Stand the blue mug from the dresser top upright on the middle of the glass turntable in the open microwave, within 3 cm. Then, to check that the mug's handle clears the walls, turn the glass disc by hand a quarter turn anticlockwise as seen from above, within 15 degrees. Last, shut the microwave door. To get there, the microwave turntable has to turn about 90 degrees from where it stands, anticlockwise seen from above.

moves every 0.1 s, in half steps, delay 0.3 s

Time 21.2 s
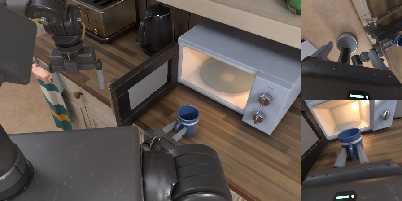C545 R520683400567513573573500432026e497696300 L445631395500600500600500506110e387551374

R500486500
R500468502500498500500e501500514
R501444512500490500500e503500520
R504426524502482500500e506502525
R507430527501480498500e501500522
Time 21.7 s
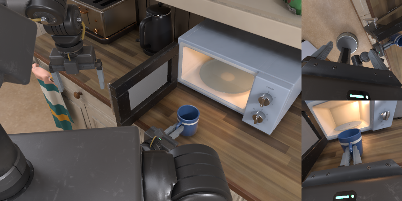C545 R520682400567514573573500432009e496696300 L445631395500600500600500506110e387551374

R506444523503484497500e505500519
R503468514503490497500
hold
hold
hold
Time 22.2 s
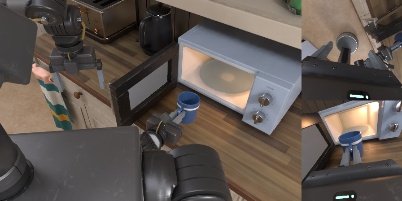C545 R521668405558514580581500442009e497695306 L445631395500600500600500506110e387551374

R512498514500502500500e493498512
R526498533500504500500e492498529
R547498559500508500500e501496557
R564498577502512500500
R574496587502512500500
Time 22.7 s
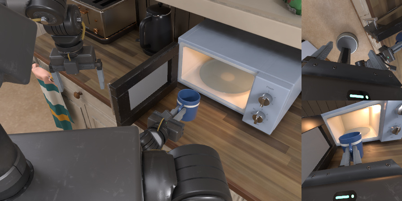C545 R523666408557514581582500443009e496695309 L445631395500600500600500506110e387551374

R577496589500510500500
R574496585500508500500
R574496585500506500500
R573498583502504500500
R573500581e560476564
